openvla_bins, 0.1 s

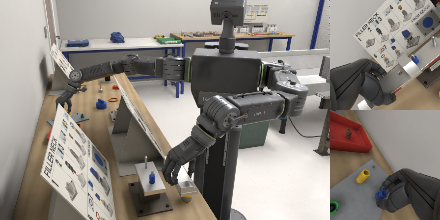R -518 19 1464, -1 92 39, -74 25 -63, 15, tips 13 23 104, 20 52 105, 6 50 106, -8 34 55, -18 33 50. L 38 174 746, -2 92 39, 96 -9 27, 40, tips 12 -13 105, 18 -65 106, 3 -66 105, -11 -66 102, -23 -61 91. Base. Camera 618, 1 -92 -39

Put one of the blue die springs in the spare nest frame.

128 128 128 128 128 128 25 128 129 128 128 127 128 128 128 128 128 128 128 128 128 128 128 128 128 128 128 128 77 129 128 128 127 127 127 128 128 128 128 128 128 128 128 128 128 128 128
